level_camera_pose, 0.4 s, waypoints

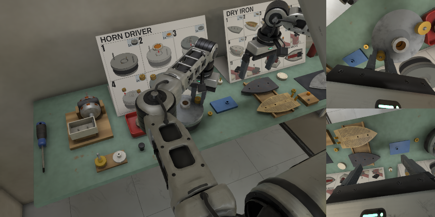R 329 519 656, 0 100 0, -90 0 -43, 110. L 123 595 586, 0 100 0, -93 0 36, 22. Base. Camera 677, 0 74 67, 100 1 0
R582630414500600500410500457110 L531649397500600500407500536022 B500500500

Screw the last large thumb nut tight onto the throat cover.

L531649397501600500477500597012
